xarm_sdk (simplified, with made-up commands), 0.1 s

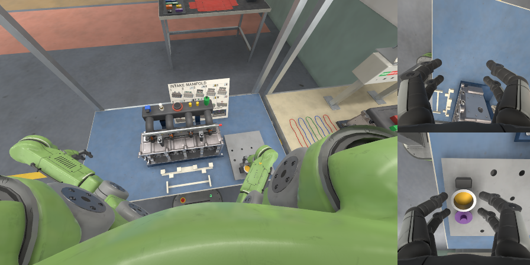R 246 -342 65, 1 -1 -100, 100 4 1, 58, tips 19 -37 147, 18 37 147, -18 37 146, -18 -36 147. L 335 517 237, 0 -1 -100, 98 18 0, 84, tips 18 50 146, 18 -50 147, -18 -50 147, -18 50 147. Base. Camera 94 -8 936, 45 -7 -89, -14 -99 0
right.set_servo_cartesian([246.3, -342.2, 65.0, 179.7, 0.3, 92.0])
right.set_gripper_position(392)
right.move_thumb(18.7, -37.2, 146.6)
right.move_index(18.4, 36.9, 146.5)
right.move_middle(-18.4, 36.7, 146.4)
right.move_ring(-18.4, -36.5, 146.8)
left.set_servo_cartesian([335.2, 517.3, 237.1, -180.0, 0.3, 100.6])
left.set_gripper_position(565)
left.move_thumb(18.4, 50.2, 146.3)
left.move_index(18.4, -49.7, 146.9)
left.move_middle(-18.4, -49.8, 146.9)
left.move_ring(-18.4, 50.4, 146.7)
base.move(0.0, 0.0, 0.0)

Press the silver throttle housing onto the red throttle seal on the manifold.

right.set_servo_cartesian([245.8, -342.6, 61.8, 179.7, 0.4, 91.5])
right.set_gripper_position(395)
right.move_thumb(18.7, -36.9, 146.6)
right.move_middle(-18.4, 36.5, 146.5)
right.move_ring(-18.4, -36.3, 146.9)
left.set_servo_cartesian([335.4, 517.2, 237.0, -180.0, 0.3, 100.6])
left.set_gripper_position(569)
left.move_thumb(18.4, 50.0, 146.3)
left.move_index(18.4, -50.0, 146.9)
left.move_middle(-18.4, -50.1, 146.9)
left.move_ring(-18.4, 50.5, 146.7)
base.move(0.0, -0.1, 0.0)
